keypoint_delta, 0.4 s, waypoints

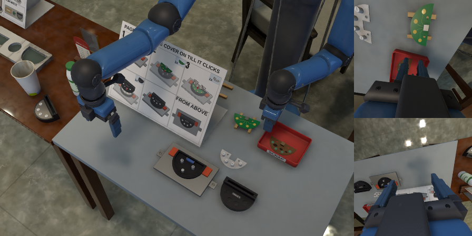R -246 955 635, 0 100 0, -82 0 57, 94. L 283 1126 735, 0 100 -1, 51 1 86, 26. Camera 1995, -2 83 56, 100 3 0

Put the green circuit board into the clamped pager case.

R500500500 L443511551496500505504501501
